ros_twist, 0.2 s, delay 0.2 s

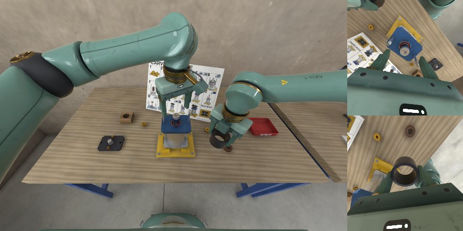R 397 -176 167, 0 0 -100, -73 -69 0, 65. L 452 -7 260, 0 0 -100, -46 89 0, 78. Base. Head 0 48. Camera 164 0 546, 67 0 -74, 0 -100 0

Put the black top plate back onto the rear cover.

right_twist: {linear: {x: 0.009, y: 0.028, z: 0.232}, angular: {x: -0.03, y: -0.02, z: -0.56}}
right_gripper: {position: 0.055}
left_twist: {linear: {x: 0.005, y: 0.235, z: 0.014}, angular: {x: 0.00, y: -0.01, z: 0.57}}
left_gripper: {position: 0.106}
cmd_vel: {linear: {x: 0.000, y: 0.000}, angular: {z: 0.00}}
head: {pan: 0.00, tilt: 0.00}
